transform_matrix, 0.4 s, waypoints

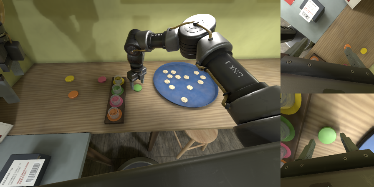R 598 -64 39, 0 0 -100, 54 -84 0, 74. L 383 305 327, -11 28 -95, 93 36 0, 110. Base. Head -9 52. Camera 125 -11 544, 61 -9 -78, -15 -99 0
right matrix: 0.840 0.542 0.003 0.598 0.542 -0.840 0.000 -0.064 0.003 0.001 -1.000 0.039; gripper: 0.074
left matrix: -0.347 0.931 -0.111 0.383 0.889 0.364 0.276 0.305 0.297 -0.003 -0.955 0.327; gripper: 0.110
base: 0.000 0.000 0.000
head: -0.151 0.900

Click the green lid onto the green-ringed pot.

right matrix: 0.840 0.543 0.003 0.597 0.543 -0.840 0.000 -0.064 0.003 0.002 -1.000 0.015
left matrix: -0.347 0.931 -0.111 0.383 0.890 0.364 0.275 0.305 0.297 -0.003 -0.955 0.327
